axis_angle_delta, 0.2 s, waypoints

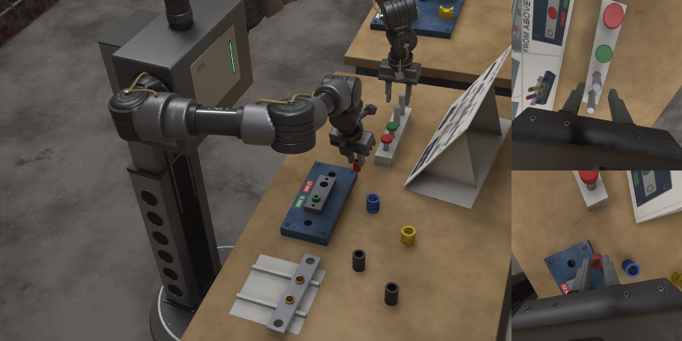R 473 108 108, 3 26 -96, 100 -10 1, 21. L 497 377 136, 0 0 -100, -100 -8 0, 44. Base. Camera 967 -1171 1304, -41 63 -66, 88 47 -10

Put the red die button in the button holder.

right position: -4.2 -4.2 1.2; rotation: -0.02 0.08 1.00 6.0; gripper: 0.0
left position: 0.0 0.0 0.0; rotation: 0.49 -0.87 0.09 0.1
base: 0.0 0.0 0.0
